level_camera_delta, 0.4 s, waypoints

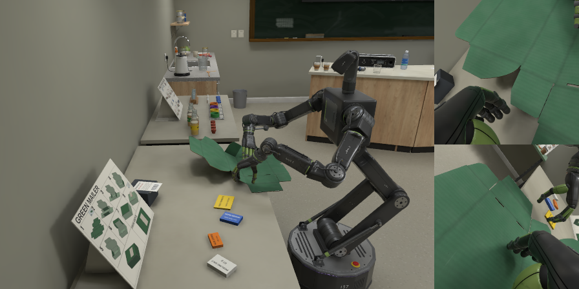R 164 785 1704, -20 98 -4, 12 -2 -99, 96, tips 15 -12 123, 21 104 125, 4 106 125, -12 107 122, -27 101 104. L 127 760 1420, -3 100 -1, 90 2 -43, 59, tips 15 -10 124, 21 -84 125, 4 -84 125, -13 -85 122, -27 -87 109. Base. Camera 1610, 0 38 93, 100 1 0

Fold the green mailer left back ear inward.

R499522501499504500500t500500500i500503499m501500500r500500500l499503499 L456519497501494496501t500500500i500500500m500500500r500500500l500500500 B500500500
